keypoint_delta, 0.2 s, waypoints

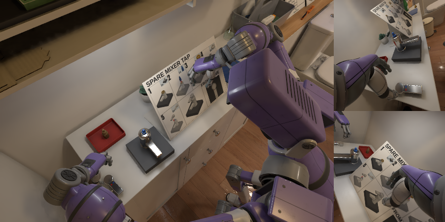R 126 609 561, 0 100 0, -95 0 32, 38, tips 15 20 125, 24 73 125, 6 73 126, -10 41 66. L -238 725 239, 0 100 0, -20 0 -98, 58, tips 15 -11 124, 24 -83 125, 6 -83 125, -10 -41 66. Camera 825, -1 82 57, 100 2 0

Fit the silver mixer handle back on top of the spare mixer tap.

R500500500504500498496500503t500500499m501501499r500500499 L500542500500501504500501495t500500500i500501500m500500500r500500499
